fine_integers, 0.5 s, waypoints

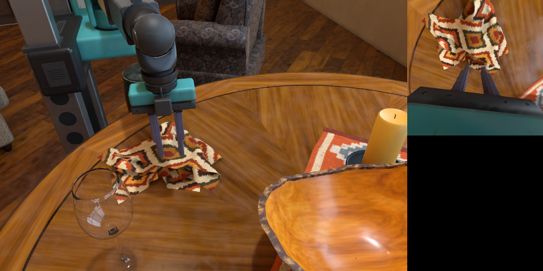R 181 -754 102, 0 0 -100, 100 -8 0, 36. Camera 171 -1328 580, 12 78 -62, 98 -19 -5
18077,-75408,10175,-23107,-21252,35,3570

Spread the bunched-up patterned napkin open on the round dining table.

23136,-80127,8185,-27829,-14531,-89,3570
